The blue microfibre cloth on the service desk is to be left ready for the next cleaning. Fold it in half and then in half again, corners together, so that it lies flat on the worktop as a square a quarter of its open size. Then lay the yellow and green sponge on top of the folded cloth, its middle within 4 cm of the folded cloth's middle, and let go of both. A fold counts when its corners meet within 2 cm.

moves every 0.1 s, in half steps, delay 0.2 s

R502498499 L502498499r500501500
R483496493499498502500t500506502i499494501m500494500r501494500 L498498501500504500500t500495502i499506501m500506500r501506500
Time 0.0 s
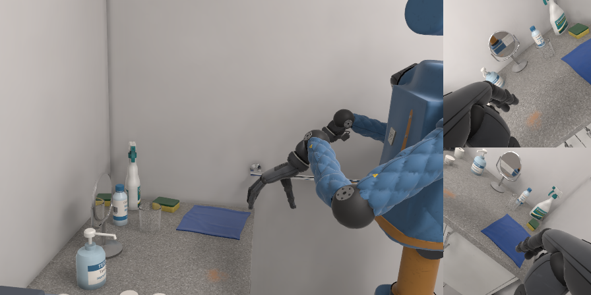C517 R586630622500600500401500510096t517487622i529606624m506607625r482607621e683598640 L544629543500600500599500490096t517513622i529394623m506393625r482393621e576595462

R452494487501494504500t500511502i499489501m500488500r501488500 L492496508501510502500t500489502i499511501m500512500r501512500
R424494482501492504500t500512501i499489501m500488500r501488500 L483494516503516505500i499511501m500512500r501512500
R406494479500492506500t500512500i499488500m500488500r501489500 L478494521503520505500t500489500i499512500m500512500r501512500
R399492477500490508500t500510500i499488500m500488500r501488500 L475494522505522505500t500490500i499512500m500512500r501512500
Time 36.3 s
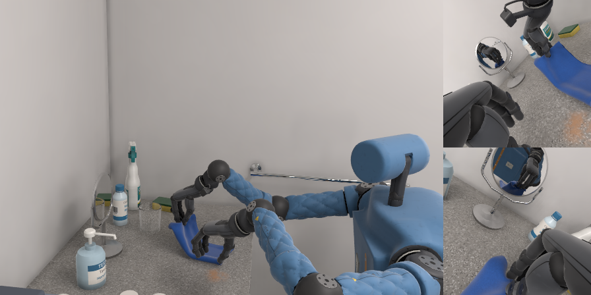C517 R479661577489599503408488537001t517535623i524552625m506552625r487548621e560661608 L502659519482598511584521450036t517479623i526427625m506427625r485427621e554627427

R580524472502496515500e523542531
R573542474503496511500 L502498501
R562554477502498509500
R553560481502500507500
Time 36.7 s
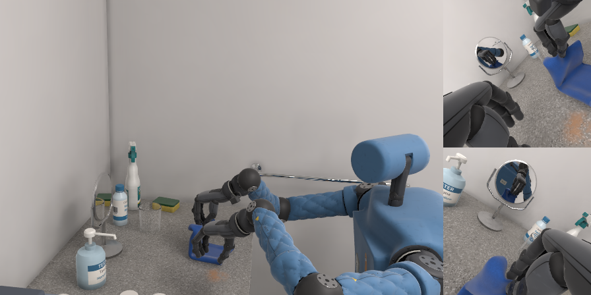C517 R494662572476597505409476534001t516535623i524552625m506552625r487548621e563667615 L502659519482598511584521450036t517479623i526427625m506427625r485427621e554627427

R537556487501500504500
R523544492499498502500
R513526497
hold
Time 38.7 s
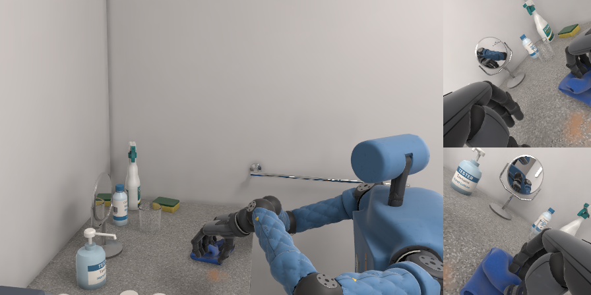C517 R506678568470595506410470533024t517527624i525567625m506568625r486568621e571680618 L502659519482598511584521450036t517479623i526427625m506427625r485427621e554627427

R513494497499502498500m500500501r500501500
R534486490496502491500
R536462491491500487500t500496500i500504500m500504500r500504500e482466504
R518434503487498488500e473430524
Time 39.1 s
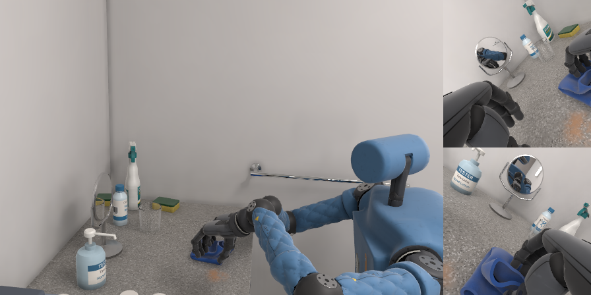C517 R507678568471595505410471533031t517523624i526570624m506570624r485570621e571680618 L502659519482598511584521450036t517479623i526427625m506427625r485427621e554627427

R487434525486504490500t500495500i500505501m500505500r500505500e480432530
R455460550486518496500t500492500i501508500m500509500r499509500e494462521
R437484566489528503500t500487500i501513500m500513500r499513500e502484515
R431496570492532506500t500483500i502516500m500516500r499515500
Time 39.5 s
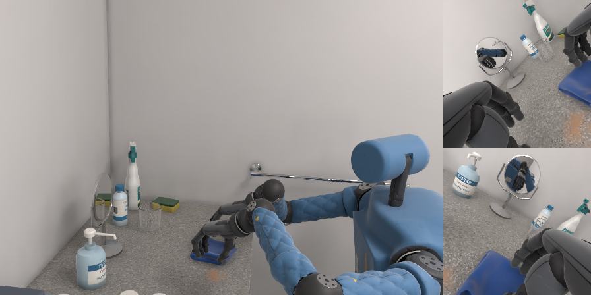C517 R508667570479598497409482538040t517519624i526575625m506575625r485575621e567668622 L502659519482598511584521450036t517479623i526427625m506427625r485427621e554627427

R434498569495534505500t500482500i502517500m500517500r498517500
R433498571494534507500t500483499i502517500m500518500r499516500
R437500572494534507500t500485498i501514499m500516500r499515500
R440500577494534509500i501509498r499510499
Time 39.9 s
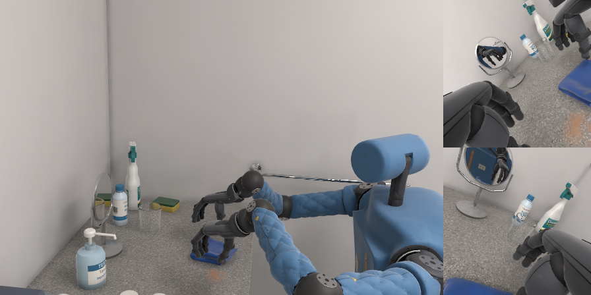C517 R495666583476597496420483557073t517502624i528591625m506591625r483591621e567666623 L502659519482598511584521450036t517479623i526427625m506427625r485427621e554627427

R445500580494532509500
R450502586494532509500
R457502590495532511500r500501500e498486508
R464502594495532511500e499486510
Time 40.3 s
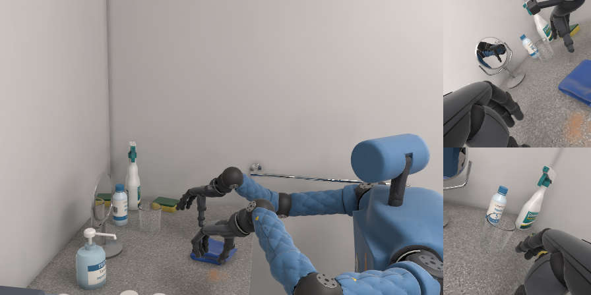C517 R481667600471596497438484576096t516488622i529606623m506607625r482606621e566664623 L502659519482598511584521450036t517479623i526427625m506427625r485427621e554627427

R469504597495530511500e500488508
R472504596494530513500e501488504
R474504597492530512500e496484501
R474504597493528511500e491478495
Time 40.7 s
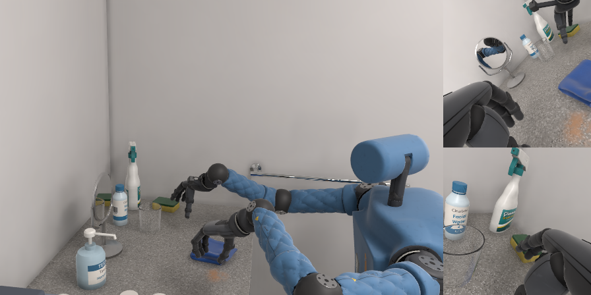C517 R471668620465594500458484590096t516487622i529606623m506607625r482607621e566661625 L502659519482598511584521450036t517479623i526427625m506427625r485427621e554627427

R474506595495528511500e489472489
R475502593495528511500e483462479
R478502583495526511500e479454471
R482502568495522509500
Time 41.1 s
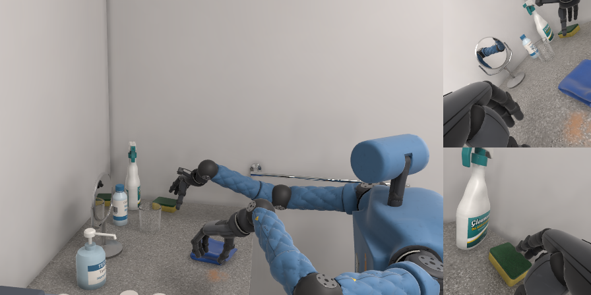C517 R465669642458591503480487597096t516487622i529606623m506607625r482607621e565656625 L502659519482598511584521450036t517479623i526427625m506427625r485427621e554627427

R488500542498514506500
R498498516
hold
hold
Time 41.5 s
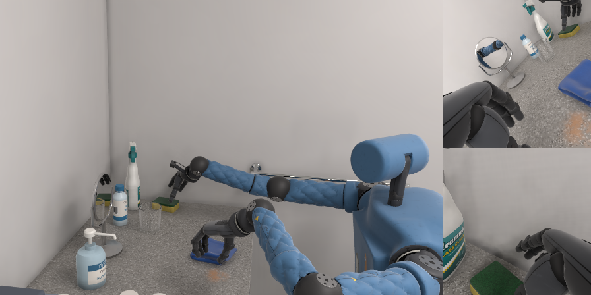C517 R460670657454588506496491600096t516487622i529606623m506607625r482607621e561646619 L502659519482598511584521450036t517479623i526427625m506427625r485427621e554627427

hold
hold
R507496498
R509496496
R509496496
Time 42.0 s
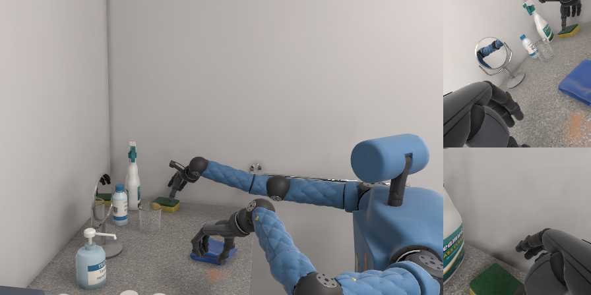C517 R459670658453588507497490599096t516487622i529606623m506607625r482607621e561646619 L502659519482598511584521450036t517479623i526427625m506427625r485427621e554627427

hold
R507498498
hold
Rt500501501i500499501m500499500r500499500 Lt500501500i500499500m500499500r500499500
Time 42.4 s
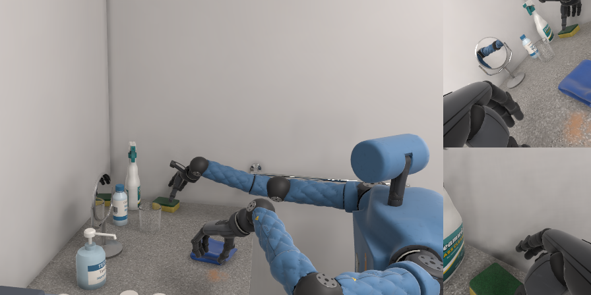C517 R460670657453588507497490599096t516487622i529606623m506607625r482607621e561647620 L502659519482598511584521450036t517479623i526427625m506427625r485427621e554627427

R504506499 L506500516500498500500t500507500i501493500m500493500r499493500
R502520501i500498501r500498500 L508504538498496499500t500512500i501488500m500488500r499488500
R499530502t500502501i500497501 L512508555499494498500t500517500i502484500m500484500r499485500
R498532501t500501500i500499500 L514508564499492498500t500518500i502483500m500483500r498483500
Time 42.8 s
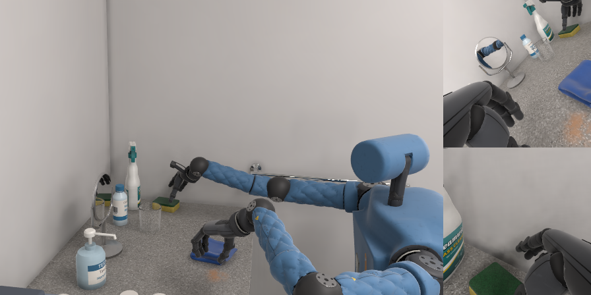C517 R460671657453588507497490599096t517488622i529606624m506607625r482606621e561648620 L502659521482598511584521451039t517481623i526425625m506425625r485425621e553627428

R500530500r500499500 L515508566499492498500t500519500i502483500m500482500r499485499
R501526498t500503501i500499500r500499500 L515510568501492498500t500516499i501485499m500484500r499485500e479494571
R504518499t500508501i499493500m500494499r501493500 L513510568501492498500r499489500
Rt500513501i499487501m500489500r501488500 L513508566498492499500
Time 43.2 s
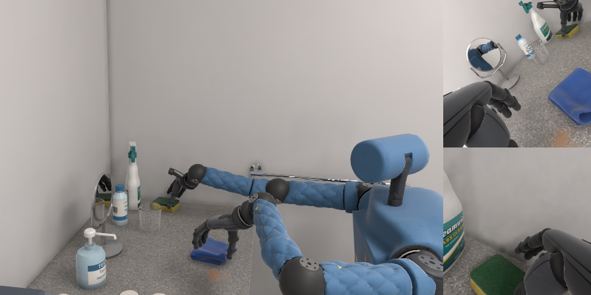C517 R458678658453588507497490599096t517489622i529603624m506606625r482605621e560648618 L505661534484598508587518455081t516502624i528404625m506404625r483405621e548626441

Ri499488500m500488500r501488500 L515508566498492499500
Rt500510500i499488500m500488500r501488500 L515508566501494498500
R507496496t500511500i499489500m500488500r501488500 L513510566501494498500e497500574
Rt500513500i499488500m500488500r501488500 L513510566499492498500
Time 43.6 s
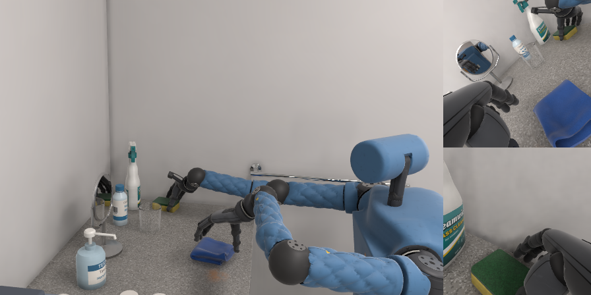C517 R458681658453588507497490599076t517501624i528591625m506597625r483594621e560649617 L507664549485599506590517460096t517511622i529395624m506394625r482395621e544625457

Rt500512500i500495500m500488500r501494500 L513508566499492498500
Rt500504500i500496500m500495500r500495500 L513510566500492500500
Rt501498500i500495500m500495500r500497500 L513520559500494500500
Rm500496500r500497500 L511532553501494498500
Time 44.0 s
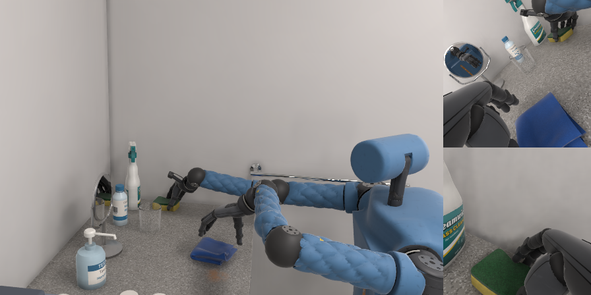C517 R458681658453588507497490599056t516510624i527582625m506583625r484581621e560649617 L510667564487599505593514465096t517512622i529395624m506394625r482394621e544625474

L505542535
Rt500505500i500499500m500499500r500497500 L501546513e501522519
Rt500511499i500496499m500499499 L498540499
Rt501516499i500494499m500497499 L501526496
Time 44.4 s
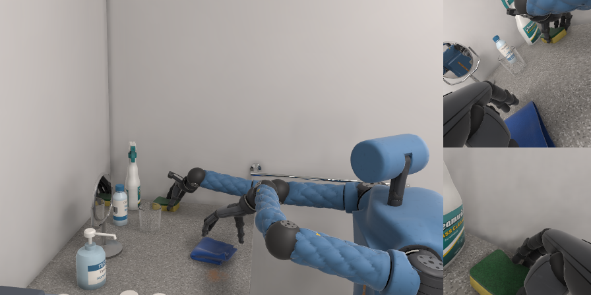C517 R458681658453588507497490599057t517506624i527580625m506579625r485578621e560649617 L511674576488599504594513469096t517512622i529395624m506394625r482394621e546629487

Rt501516499i499492499m500495499r500498500 L503518497
Rt501514499i499492499m500494499r500496500 L501514496e498522501
Rt501512499i499491499m500494499r500495500 L501508496e498520499
Rt501512498m500494499 Le499512502
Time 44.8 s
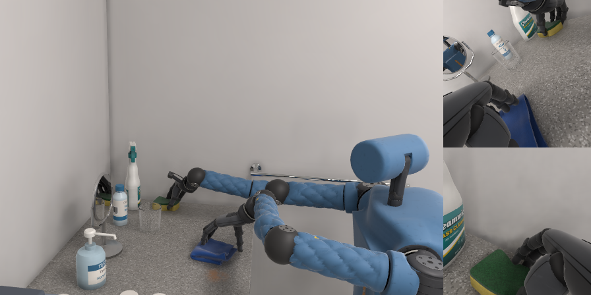C517 R458681658453588507497490599048t517514623i526578625m506579624r485576621e560649617 L511681576488599504594513469096t517512622i529395624m506394625r482394621e546632487

Rt501510499m500494500r500496500 L500496500
Rt500507500r500496500 L498496501e500514506
Rt500504500i500496500m500496500r500496500 L496498501e500516506
Rt500504500r500496500 L494498500
